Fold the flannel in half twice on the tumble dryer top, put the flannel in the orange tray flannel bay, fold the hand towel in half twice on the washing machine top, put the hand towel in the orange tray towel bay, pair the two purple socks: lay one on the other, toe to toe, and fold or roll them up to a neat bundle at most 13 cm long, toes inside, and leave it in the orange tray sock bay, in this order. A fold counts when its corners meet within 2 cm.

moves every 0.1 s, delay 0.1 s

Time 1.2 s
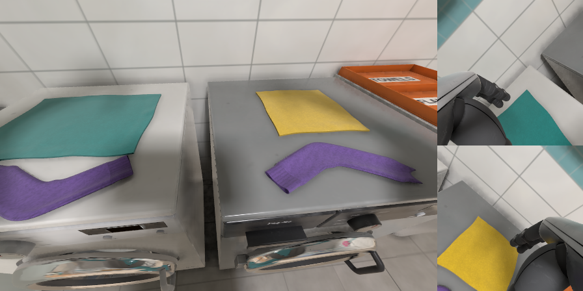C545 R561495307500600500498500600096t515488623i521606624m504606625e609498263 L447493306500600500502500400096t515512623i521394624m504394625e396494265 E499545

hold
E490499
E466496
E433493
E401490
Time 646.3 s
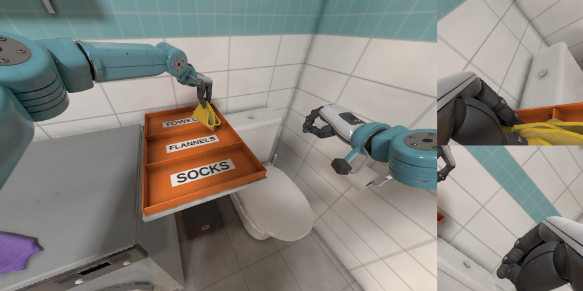C540 R563559339490577563489436576000t513557615i521544619m503556623e620508245 L485562391509598516451519415005t513471626i521453625m507450626e426515304 E509540

L485505494
L485505493
L486505492500501500500
L486505492
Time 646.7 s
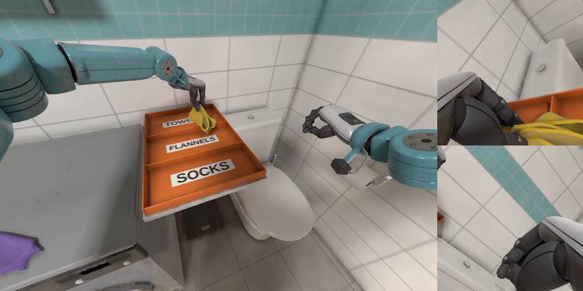C540 R563559339490577563489436576000t513557615i521544619m503556623e620508245 L479564388509598516450519415005t513471626i521453625m507450626e418514303 E509540

L486506492
L487507492
L489508491
L489507489500501500500e483503494
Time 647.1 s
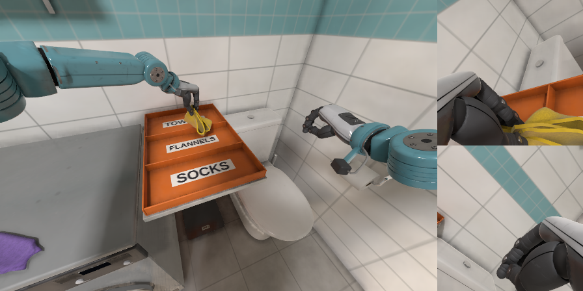C540 R563559339490577563489436576000t513557615i521544619m503556623e620508245 L474567384509598516450519416005t513471626i521453625m507450626e412514300 E509540

L490507488e481507494
L491508488500500500500
L492508488
L492507487501500499500e484504493
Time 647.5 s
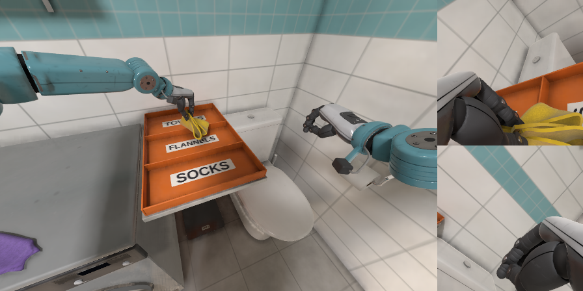C540 R563559338490577563489436576000t513557615i521544619m503556623e620508244 L470570379510598517449519416005t513471626i521452625m507450626e405515297 E509540

L492508487
L492509487501500499500e482510493
L493508488
L493508489501500500500
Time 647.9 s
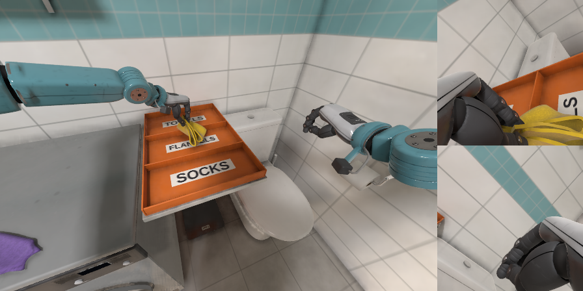C540 R563559339490577563489436576000t513557615i521544619m503556623e620508245 L466573374511598519450522416005t513471626i521452625m507449626e398519294 E509540

L495508491
L496506493
L497504494500500499500
hold
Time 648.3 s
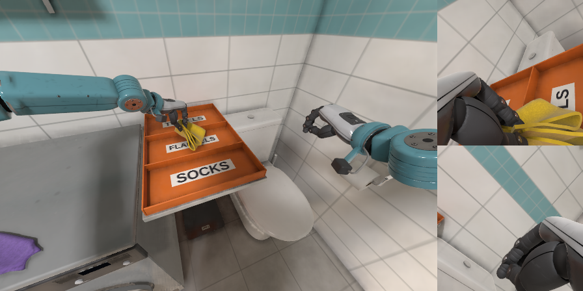C540 R563559339490577563489436576000t513557615i521544619m503556623e620508245 L464576370512597520450523417005t513471626i521452625m507449626e394520292 E509540

L500500499500500500500
L501500500
hold
hold
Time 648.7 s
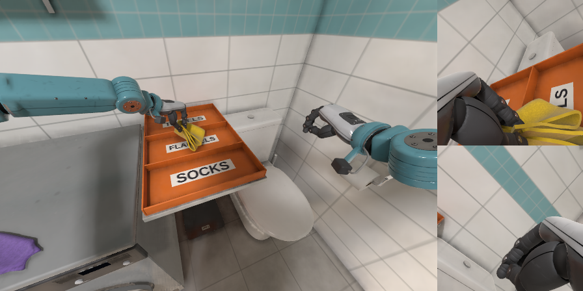C540 R563559339490577563489436576000t513557615i521544619m503556623e620508245 L464576370512597520450523417005t513471626i521452625m507449626e394520292 E509540

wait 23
L499501499501500500500
L498502498502500499500
L496503496502500499500
L495504495503500498500
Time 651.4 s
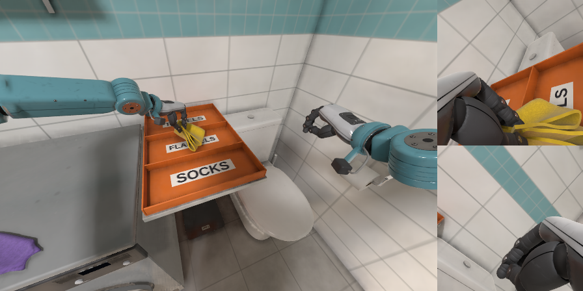C540 R563559339490577563489436576000t513557615i521544619m503556623e620508245 L464577370513597522450525417005t513471626i521452625m507449626e392521291 E509540

L495505493504500498500
L494506492504500497500
L494506491505500497500
L494506491505500497500
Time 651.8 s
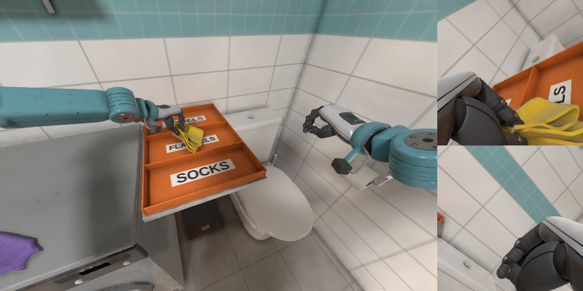C540 R563559339490577563489436576000t513557615i521544619m503556623e620508245 L462579367516595527451532419005t513471626i521452625m507449626e387526288 E509540

L494507492505500497500
L494507492505500497500
L494507492505500496500
L494506492506500496500
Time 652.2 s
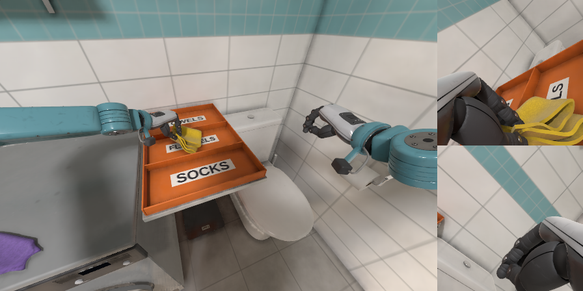C540 R563559339490577563489436576000t513557615i521544619m503556623e620508245 L459581364520592534453540421005t513471626i521452625m507449626e381533283 E509540

L494506492507500496500
L494506491507500496500
L494506491507500496500
L494506491507500496500
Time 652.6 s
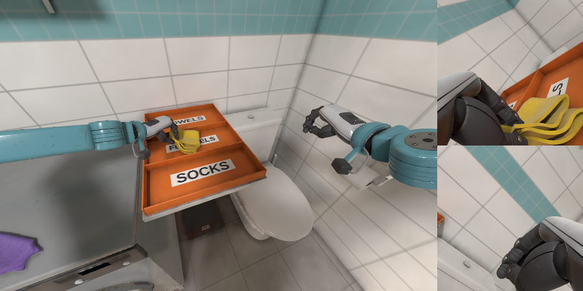C540 R563559339490577563489436576000t513557615i521544619m503556623e620508245 L457584360526586543456550426005t513470625i521452625m507449627e376540278 E509540

L494506492507500495500m498515492
L494506492508501495500
L494506491507501496500
L495506491506500497500
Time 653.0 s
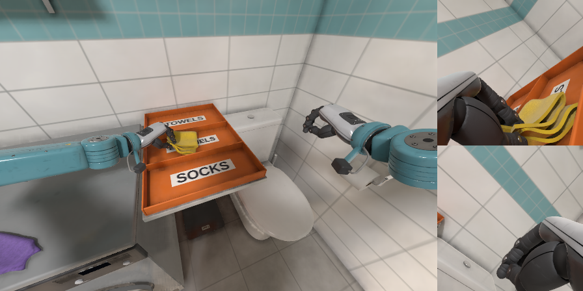C540 R563559339490577563489436576000t513557615i521544619m503556623e620508245 L455586357531579552459561432005t513470625i521452625m506448627e373547272 E509540

L495506492506500497500
L495506491505500497500
L496506492505500497500
L496505493505500497500
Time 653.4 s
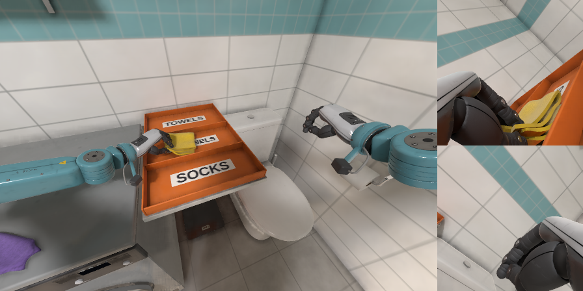C540 R563559339490577563489436576000t513557615i521544619m503556623e620508245 L453588353535574558462568437005t513470625i521452625m506448627e371550267 E509540

L497504494504500498500
L498503496502500499500
L499502498501500499500
hold
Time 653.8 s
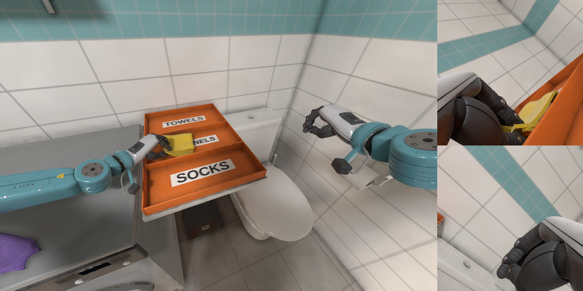C540 R563559339490577563489436576000t513557615i521544619m503556623e620508245 L452589351537570562464572440005t513470625i521452625m506448627e370551265 E509540

L500501500
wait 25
Lt506461484i497522489m500515492
L500500500t505473490i499511494m499506494
Lt503491497i500493499m500493497
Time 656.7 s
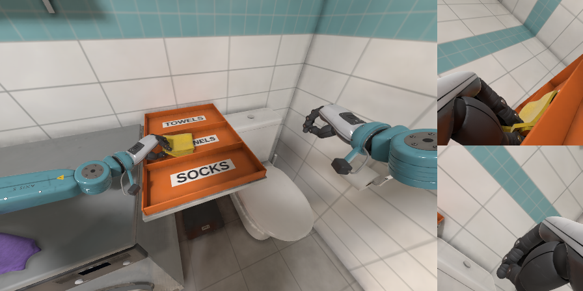C540 R563559339490577563489436576000t513557615i521544619m503556623e620508245 L452589351537569562464572441005t512470625i522451625m502448627e370551265 E509540

Lt503501499i500484500m502489498
Lt502503499i497484500m501488499
L500499501t502505499i497487499m500490499
Li498494500m500494500
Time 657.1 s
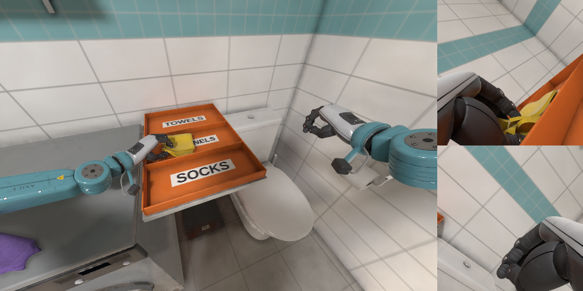C540 R563559339490577563489436576000t513557615i521544619m503556623e620508245 L452589351537570562464572440022t515471624i521434625m504434625e370551265 E509540

Lt500501500i500499500m500499500
Li501502501m500502501
hold
Li500502500
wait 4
L500500499
L499499498
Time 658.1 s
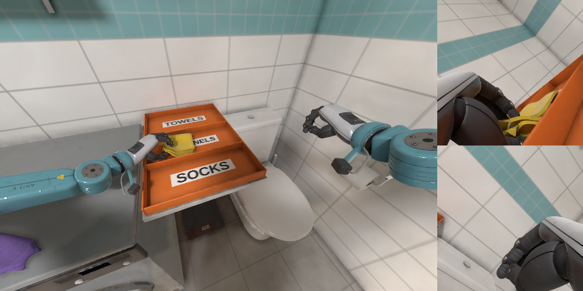C540 R563559339490577563489436576000t513557615i521544619m503556623e620508245 L452589352537570562464572440023t515473624i521434625m504434626e370551265 E509540

L499498497
L498498496
L497499495
L497499494
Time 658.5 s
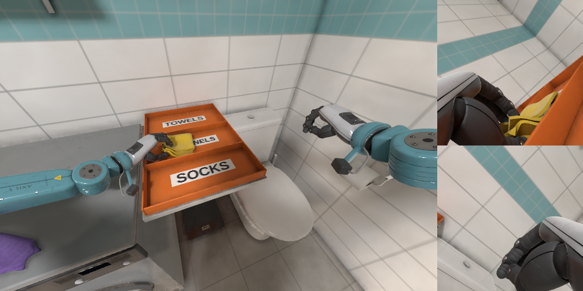C540 R563559339490577563489436576000t513557615i521544619m503556623e620508245 L451588350537570562464572440023t515473624i521434625m504434626e369551264 E509540

L497499494
L496499494
L496500494
L496500494
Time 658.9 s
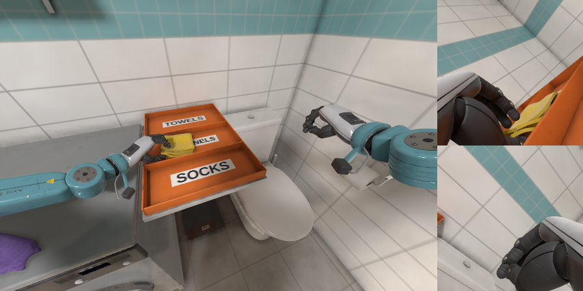C540 R563559339490577563489436576000t513557615i521544619m503556623e620508245 L449588347537569562464572440023t515473624i521434625m504434626e368549261 E509540

L497499495
L497498494
L497498494499501501500
L497498494498501501500
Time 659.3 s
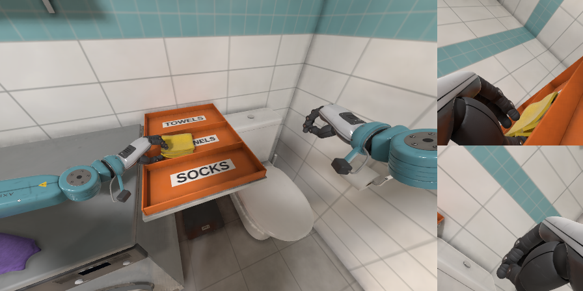C540 R563559339490577563489436576000t513557615i521544619m503556623e620508245 L448587345537570562464572440022t514471624i521434625m504434626e367548259 E509540

L497497495498500501500t501502501
L498496494498500501500
L498496495498500501500
L498497496t502502501
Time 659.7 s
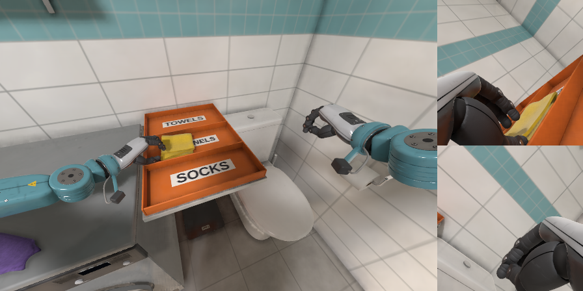C540 R563559339490577563489436576000t513557615i521544619m503556623e620508245 L447586343536572559462569438022t514471624i521434625m504434626e366546256 E509540

L498497497
L498497498499500501500t500501500
Lt499499499
hold
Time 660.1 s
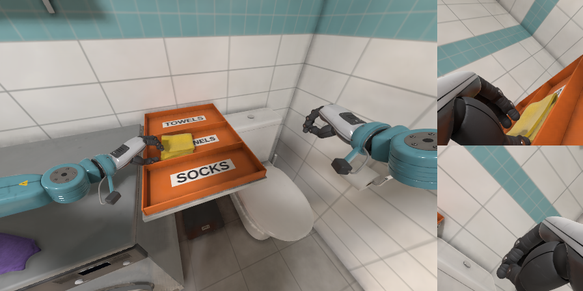C540 R563559339490577563489436576000t513557615i521544619m503556623e620508245 L446585342535574558461568437024t516473625i521434625m504434626e366545255 E509540

hold
hold
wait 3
L501495502497500502500
L501489503493500504500
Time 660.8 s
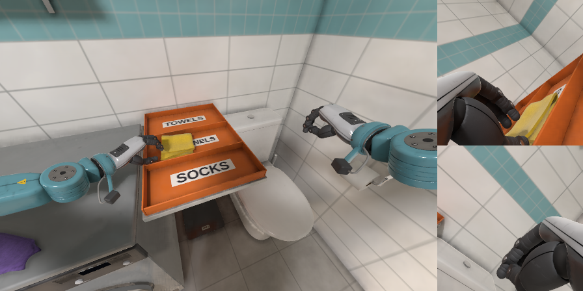C540 R563559339490577563489436576000t513557615i521544619m503556623e620508245 L446584342534575557461566436023t515472624i521434625m504434626e366545255 E509540

L501486504492501505500
L501486503491501505500
L501487504491501505500
L501488504492502505500
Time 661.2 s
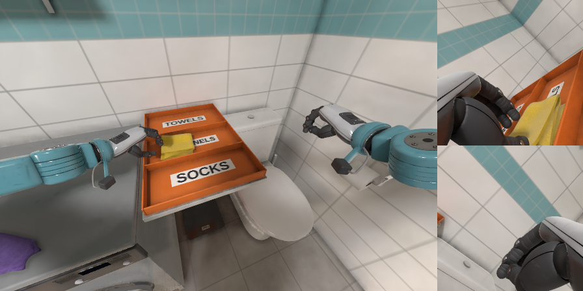C540 R563559339490577563489436576000t513557615i521544619m503556623e620508245 L446579343529584546456555429023t515472624i521434625m504434626e366543257 E509540

L501493502495502503500
hold
L500500500
hold
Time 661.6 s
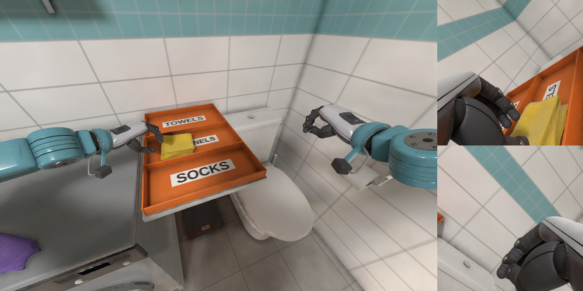C540 R563559339490577563489436576000t513557615i521544619m503556623e620508245 L446577344528586542453550428023t515472624i521434625m504434626e367543258 E509540

hold
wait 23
L500502501501500500500
L499505502502501499500
L498507504503501497500
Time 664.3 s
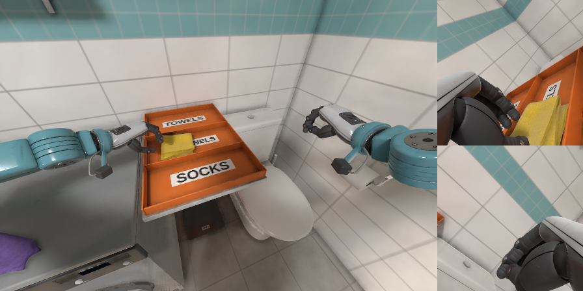C540 R563559339490577563489436576000t513557615i521544619m503556623e620508245 L446578344528586543453552429023t515472624i521434625m504434626e367543258 E509540

L498509505505502496500
L498510505506503496500
L498511504506503496500
L499511504506502496500
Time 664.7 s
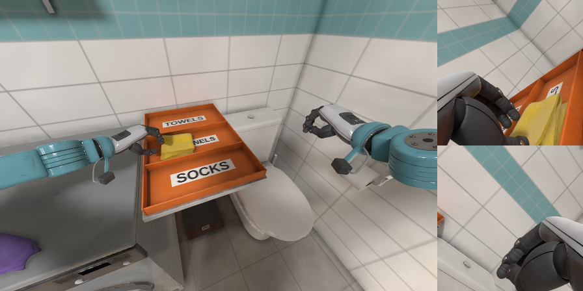C540 R563559339490577563489436576000t513557615i521544619m503556623e620508245 L446582346535580549454560435023t515472624i521434625m504434626e367545258 E509540

L500512504506502497500
L501509503505502497500
L501506502503501497500
L501503501
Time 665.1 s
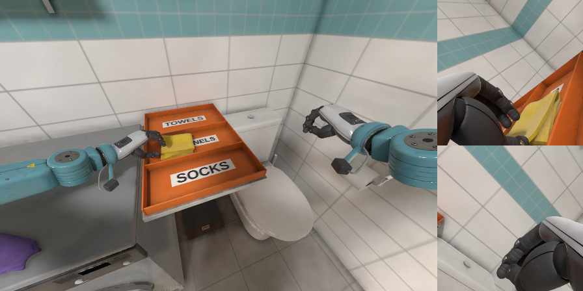C540 R563559339490577563489436576000t513557615i521544619m503556623e620508245 L446586348540575553455566440023t515472624i521434625m504434626e367548258 E509540

hold
hold
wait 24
L500501499
L500501499500500501500
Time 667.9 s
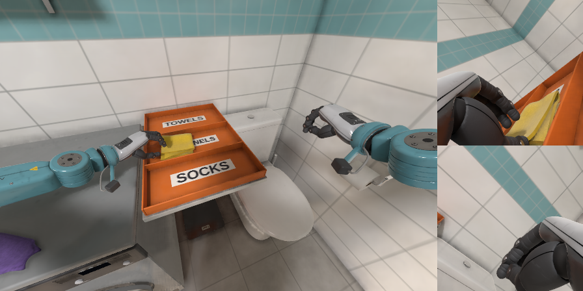C540 R563559339490577563489436576000t513557615i521544619m503556623e620508245 L446586348540575553455566440023t515472624i521434625m504434626e367548258 E509540

L501502500499500501500
L501502500498501501500
L501502500498501502500
L501503500498500502500
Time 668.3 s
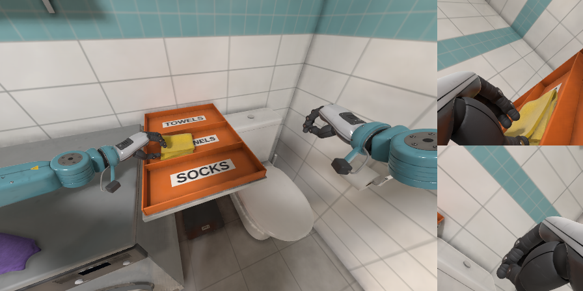C540 R563559339490577563489436576000t513557615i521544619m503556623e620508245 L446587348539576552454565439023t515472624i521434625m504434626e367548259 E509540

L502503501498500502500
L501504501498500502500
L501504501
L501504501
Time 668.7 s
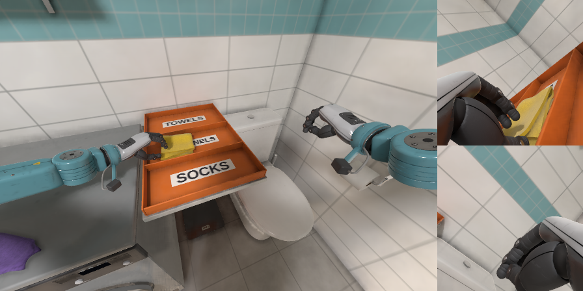C540 R563559339490577563489436576000t513557615i521544619m503556623e620508245 L447588348537579550452562437023t515472624i521434625m504434626e368548260 E509540

L502502503
L502501503
L502501503
L501500503
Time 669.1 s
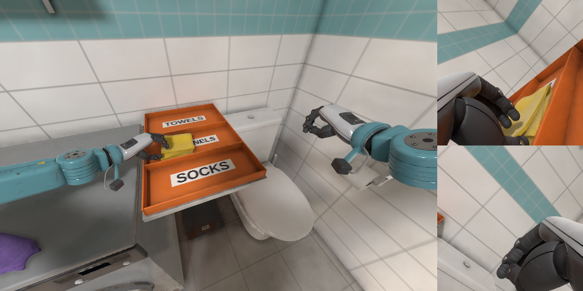C540 R563559339490577563489436576000t513557615i521544619m503556623e620508245 L448589349537579549452562437023t515472624i521434625m504434626e368549261 E509540

L502499503
L502499503
L502499504
L502499504
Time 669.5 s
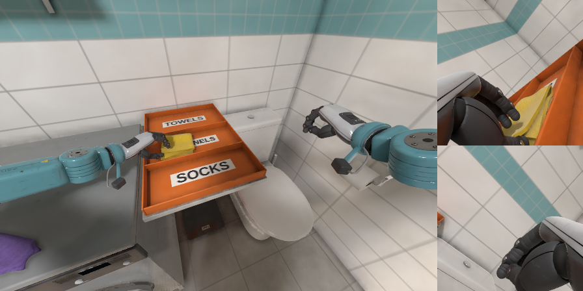C540 R563559339490577563489436576000t513557615i521544619m503556623e620508245 L448589350537579550452562437023t515472624i521434625m504434626e369549263 E509540

L502499504
L501498503
L501498503
L502498503
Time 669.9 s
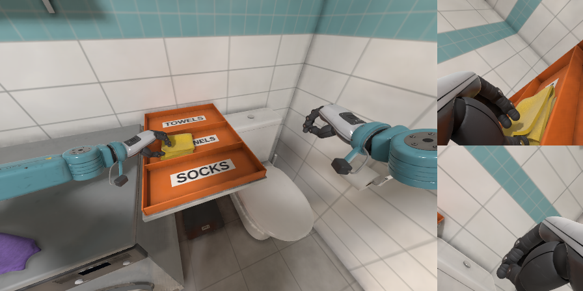C540 R563559339490577563489436576000t513557615i521544619m503556623e620508245 L449588352537579550452562437023t515472624i521434625m504434626e369549264 E509540

L502498502
L501499501
L501499501
L501499502
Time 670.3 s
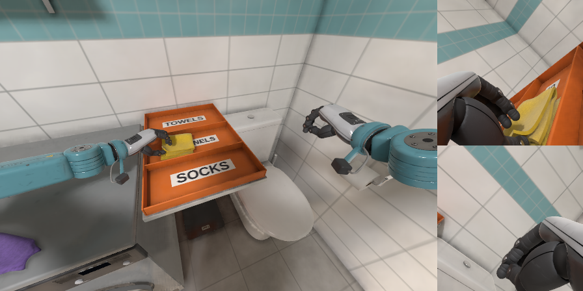C540 R563559339490577563489436576000t513557615i521544619m503556623e620508245 L450588353537579550452562437023t515472624i521434625m504434626e370549265 E509540

hold
hold
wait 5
Lt500497500i500504500m500504500
L499501499t500496500i500505500m500506500
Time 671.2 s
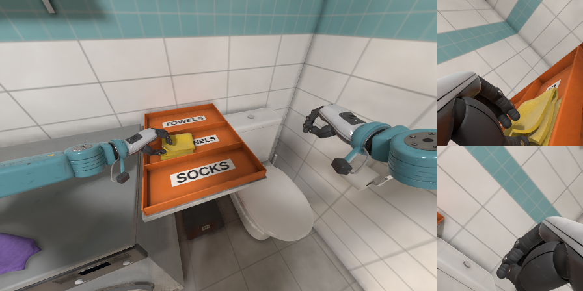C540 R563559339490577563489436576000t513557615i521544619m503556623e620508245 L450587353537579550452562437022t515472624i521435625m504435626e370549265 E509540

L498502498t500496500i500505500
L498502498t500496500i500505500m500506500
L498501498t500496500i500505500m500506500
L498502497i500505500m500506500
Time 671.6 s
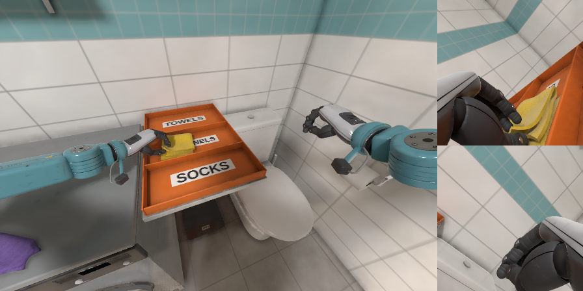C540 R563559339490577563489436576000t513557615i521544619m503556623e620508245 L449588352537579550452562437010t515467624i521441626m504442626e369549264 E509540

L498502497t500496500i500506500m500506500
L498502498t500496500i500506500m500506499
Lt500496500i500506499m500506499
L499501499t500495500i500507499m500506499
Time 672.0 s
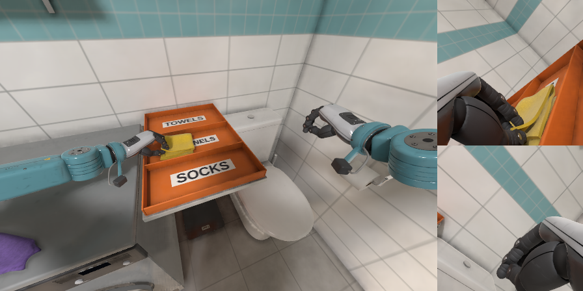C540 R563559339490577563489436576000t513557615i521544619m503556623e620508245 L448589351537579550452562437002t515464625i521446626m504448626e369549263 E509540

Lt500494499i500507498
Li499505498m500503498
Lt501488496i499508497m500505497
Lt501486496i499509497m501506497
hold
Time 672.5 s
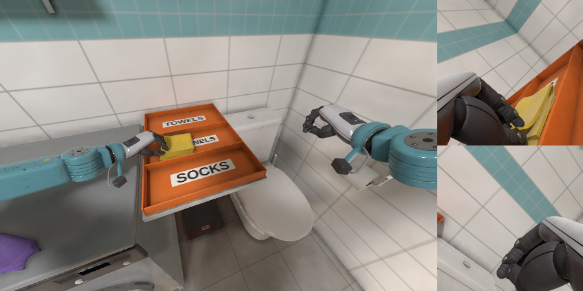C540 R563559339490577563489436576000t513557615i521544619m503556623e620508245 L448589351537579550452562437000t515464625i521448626m504449626e369549263 E509540

hold
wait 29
L499500499
L499499499499500499500
L499499499
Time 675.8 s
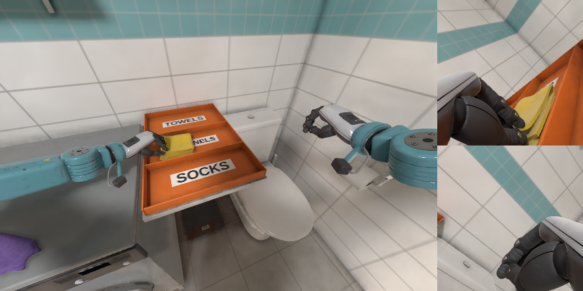C540 R563559339490577563489436576000t513557615i521544619m503556623e620508245 L448589351537579549452562437000t515465625i522450626m505449627e369549263 E509540

L499499499
L498499498
L498499498
L498499498
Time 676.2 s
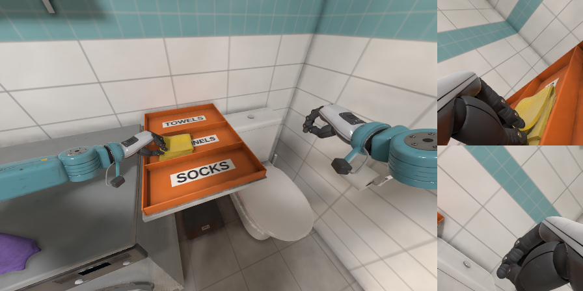C540 R563559339490577563489436576000t513557615i521544619m503556623e620508245 L447588350537579549453562437000t515464625i522450626m505449627e368548262 E509540

L499499498
L499499498
L499499498
hold
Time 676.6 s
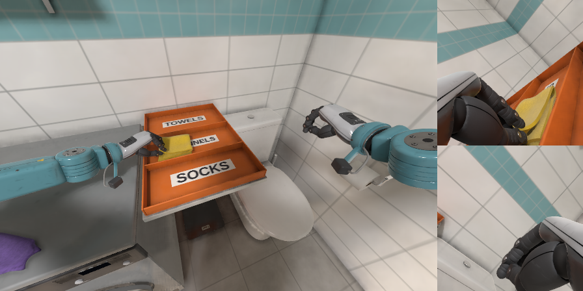C540 R563559339490577563489436576000t513557615i521544619m503556623e620508245 L447588349537579549453562437000t515464625i522450626m505449627e368548261 E509540

hold
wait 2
R495500502500498500500t502473510m500508503
R490501504500495500500t501468510i501520506m500512503e501507505
R484502506500492500500t500462509i501525506m500516502
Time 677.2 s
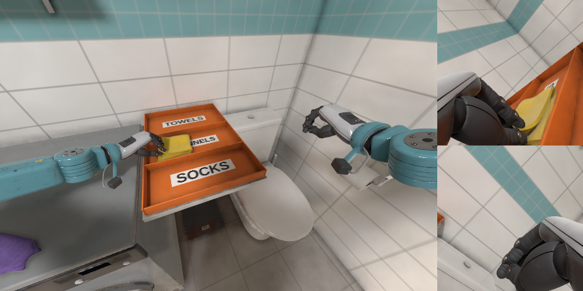C540 R562559339489577563488436576000t513557615i521544619m503556623e620509246 L447588349537579549453562437000t515464625i522450626m505449627e368548261 E509540

R480503508501489501500i501530507m500522503e502516511
R474503511501486501500t499454509i501536507m500522502e502521515 L500500500
R471505513501485500500t503469502i500530501m501522500e501524518
R470505513502484500500t502476501i500524500m501520500
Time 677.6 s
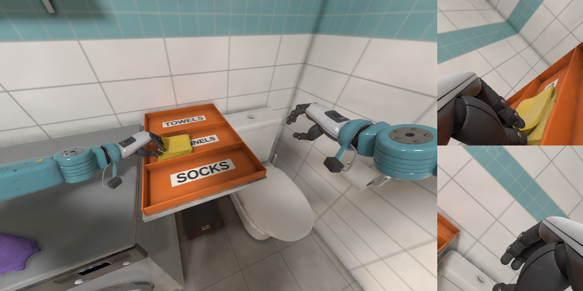C540 R552560343478577561475436572044t513517624i522576626m503578625e620517252 L447588349537579549453562437000t515464625i522450626m505449627e368548261 E509540

R470505513502484501500
R469506512501484501500
R469507511501484501500
R469507511501484501500
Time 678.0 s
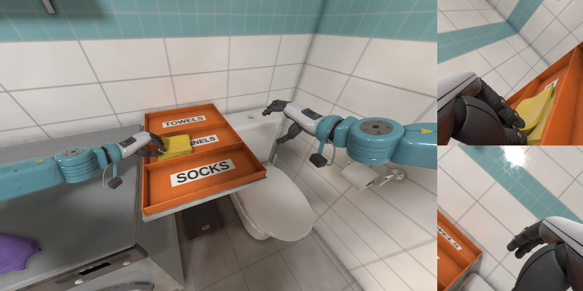C540 R538563348464575555459434564082t515498625i522596626m504595625e616524261 L447588349537579549453562437000t515464625i522450626m505449627e368548261 E509540

R469507511501485501500
R468507510501487501500
R468507509500489500500
R468508509500490499500
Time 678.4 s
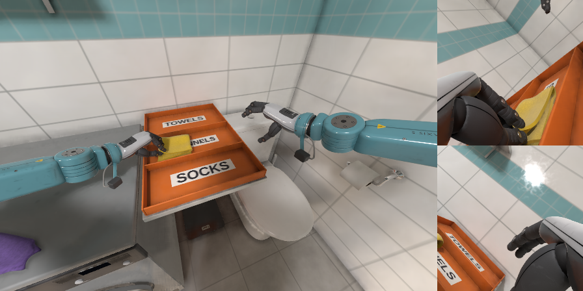C540 R524566352453575547448434553083t515498625i522596626m504596625e610532271 L447588349537579549453561437000t515464625i522450626m505449627e368548261 E509540

R468508510500491499500
R468509510499491500500
R468510509499491500500
R469511509500491500500
